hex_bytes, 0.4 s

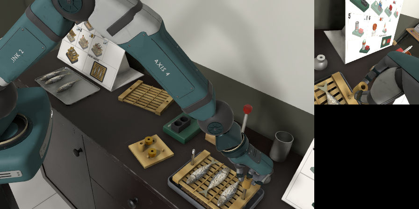R 234 621 520, -1 99 17, 94 7 -35, 7, tips 16 31 124, 16 60 126, 6 45 63. Base. Camera 1597, 0 60 80, 100 -1 0

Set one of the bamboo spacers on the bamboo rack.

7F380685C800800800FFF800800800800800800800800800800800800
